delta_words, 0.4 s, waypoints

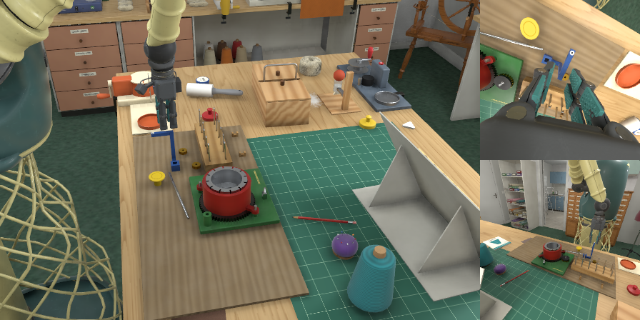R -216 755 1253, 0 100 0, -31 0 95, 30. Base. Camera 919, 0 58 81, 100 0 0

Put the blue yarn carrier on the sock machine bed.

R left 6 down 17 away 5 cw 6 B500500500
